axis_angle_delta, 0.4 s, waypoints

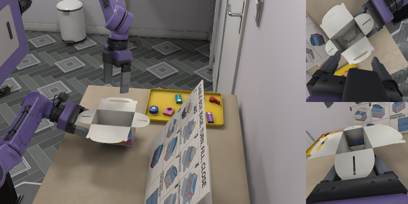R 408 -30 60, 94 0 -34, 0 -100 0, 77. L 464 51 184, -5 -24 -97, -68 72 -14, 94. Base. Camera 706 -917 837, -10 80 -59, 99 12 0

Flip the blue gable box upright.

right position: 0.0 0.1 -1.7; rotation: 0.16 0.52 0.84 0.1; gripper: 7.5
left position: 0.4 -3.5 -1.7; rotation: 0.27 -0.17 -0.95 19.6
base: 0.0 0.0 0.0
